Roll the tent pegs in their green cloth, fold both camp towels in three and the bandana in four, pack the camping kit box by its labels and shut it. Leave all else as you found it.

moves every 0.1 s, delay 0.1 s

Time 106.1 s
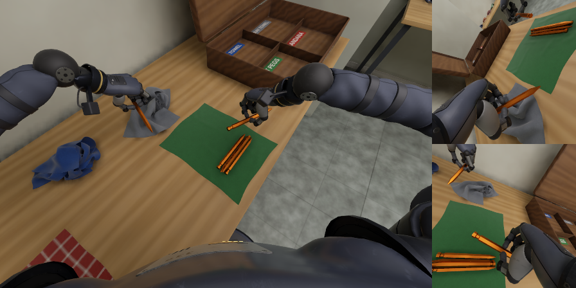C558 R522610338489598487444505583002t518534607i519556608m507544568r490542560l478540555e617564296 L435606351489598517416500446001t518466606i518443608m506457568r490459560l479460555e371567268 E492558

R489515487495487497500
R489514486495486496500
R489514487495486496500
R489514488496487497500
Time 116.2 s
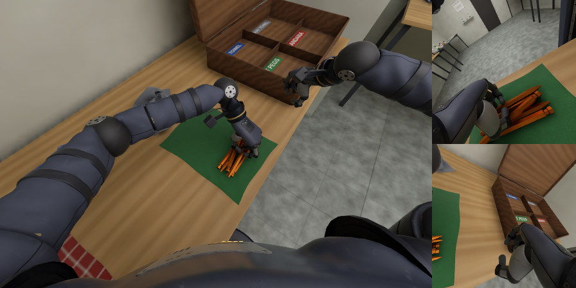C558 R558603357500600500474500597013t517527606i518567607m506544574r490540566l479539559e627557282 L521632322493599488416500554001t518466606i518443608m506457568r490459560l479460555e438583305 E492558

L499504500t499499500i501503498
hold
Li501504497
Lm500499499r500499499
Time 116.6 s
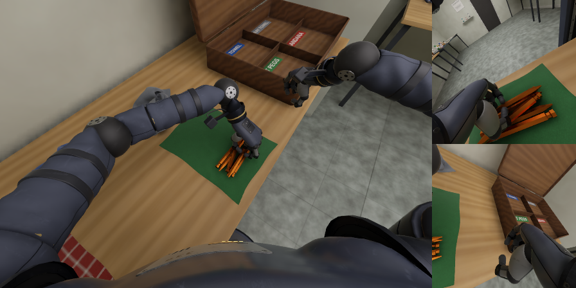C558 R558603357500600500474500597013t517527606i518567607m506544574r490540566l479539559e627557282 L521632322493599489416500554001t518465605i519442608m506457568r490459560l479460555e438583305 E492558

L498502501i500502499
L498500501t500501500i500500501m500501500r500501500
Lt500502500i500498500m500501501r500501501
L499500500t500504501i500497500
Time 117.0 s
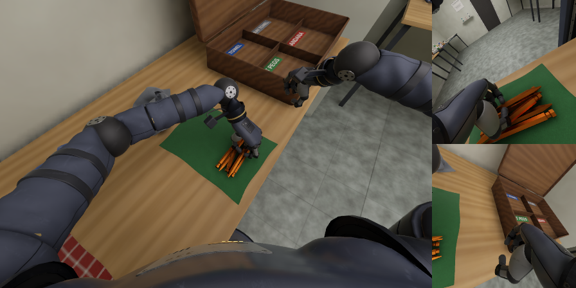C558 R558603357500600500474500597013t517527606i518567607m506544574r490540566l479539559e627557282 L521632322492599489416500554001t518466605i519442608m506457567r490460560l479460555e438583305 E492558

Lt500505501i500496500
Lt500508502i499493500m500500502r500500502l500500502
Lt500508502m500500504l500501502
L499497501t499507501m500500505r500500502l500501503
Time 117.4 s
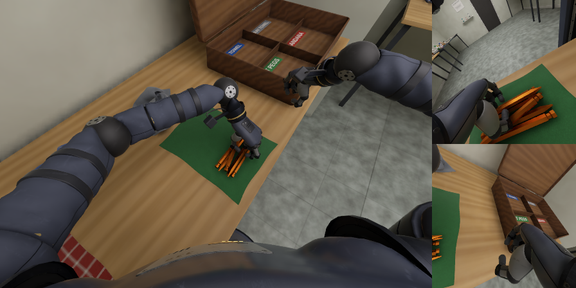C558 R558603357500600500474500597013t517527606i518567607m506544574r490540566l479539559e627557282 L521632322493599489416500554012t518473606i518435608m506457570r490460562l479460556e437583305 E492558

L499490501r500500502e498492503
L500482500t499500500m500499502r500500502l500500502
L500479499t500497500r500500502
L495481501500497500500t501496500m500500501r500500502l500500501
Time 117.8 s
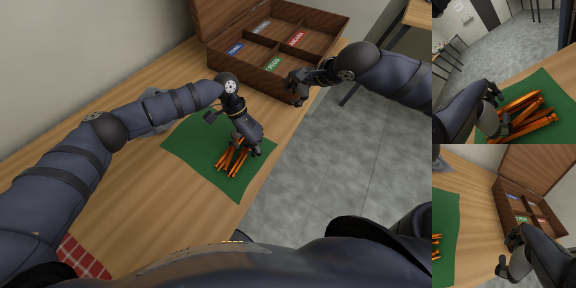C558 R558603357500600500474500597013t517527606i518567607m506544574r490540566l479539559e627557282 L521625322493599489416500554015t517475607i518434608m506456573r490460565l478461559e437579306 E492558

L486485503501491500500
L478488504502486499500t500499500
L475488504503485499500
L475488504503485500500
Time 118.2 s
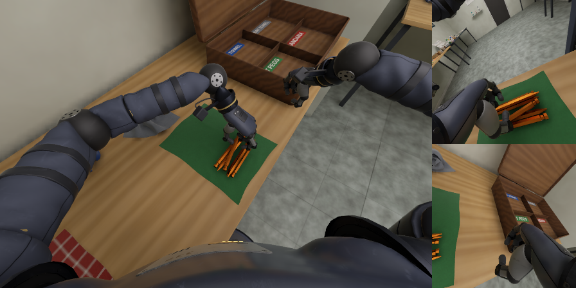C558 R558603357500600500474500597013t517527606i518567607m506544574r490540566l479539559e628557282 L513620323495599490407499538012t517473607i518434608m506457574r490460566l478461559e424578305 E492558

L476488505502485500500e466492493
Re500496501 L476488505502484499500
L476489504503484499500
L475488504503485500500
